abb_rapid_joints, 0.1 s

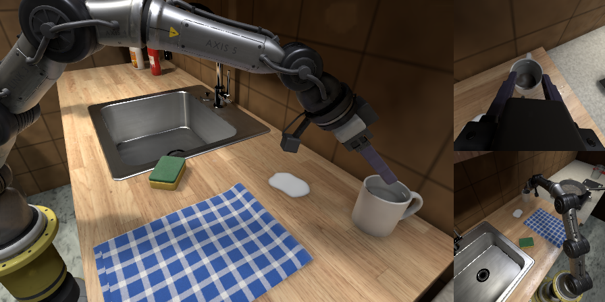R joints 31 40 3 62 -2 30 3, 619 -374 1059, 60 -38 -71, -53 -85 0, 44. Camera 215 -529 1320, 43 71 -56, 85 -52 0
MoveAbsJ [30.8,40.2,2.7,62.4,-2.1,29.6,2.9], vmax, fine, tool0;
g_MoveTo 44.0;

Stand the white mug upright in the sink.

MoveAbsJ [29.6,39.6,3.4,63.4,-3.3,28.5,4.6], vmax, fine, tool0;
